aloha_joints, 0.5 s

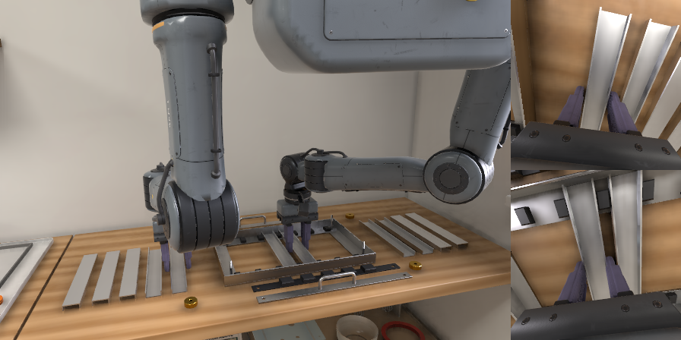R joints 3 -3 -37 83 12 -87 22, 375 -5 18, 0 0 -100, -5 100 0, 33. L joints -9 -1 14 96 -24 -87 13, 364 301 12, 0 0 -100, -4 100 0, 40. Torso joints 728. Base. Camera -473 260 458, 95 -18 -26, -19 -98 -3
[-0.165, -0.016, 0.237, 1.682, -0.415, -1.516, 0.220, 0.43, 0.049, -0.051, -0.651, 1.454, 0.209, -1.521, 0.392, 0.35, 0.728, 0.000, 0.000, 0.000]

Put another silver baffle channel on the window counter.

[-0.170, -0.053, 0.238, 1.774, -0.421, -1.600, 0.218, 0.43, 0.042, -0.020, -0.654, 1.575, 0.214, -1.620, 0.389, 0.26, 0.728, 0.000, 0.000, 0.000]
